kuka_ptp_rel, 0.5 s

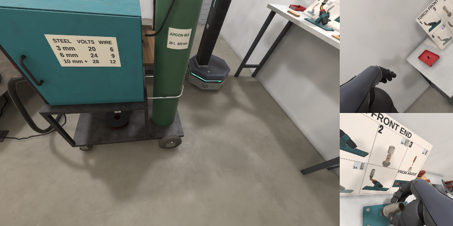R joints -8 44 24 91 -27 -94 7, 572 -321 1049, 0 0 -100, 83 -55 0, 19, tips 15 31 124, 23 64 125, 6 65 126, -11 43 56, -22 42 51. L joints -44 92 51 113 -69 -115 -64, 440 202 1231, 0 0 -100, -99 17 0, 96, tips 15 12 123, 21 -106 124, 4 -106 125, -13 -107 122, -28 -104 102. Torso joints 655. Base. Camera -824 -1504 1193, 17 60 -78, 98 -13 12

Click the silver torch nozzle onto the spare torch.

R: PTP_REL {A1 -0.10, A2 0.16, A3 -0.10, A4 -0.35, A5 -0.12, A6 0.11, A7 0.25}
R: GRIP(4.9)
R: SET_thumb({thumb_x -1.5, thumb_y -11.7, thumb_z 3.3})
R: SET_index({index_x 1.0, index_y 5.6, index_z 1.2})
R: SET_middle({middle_x 0.1, middle_y 6.6, middle_z 2.0})
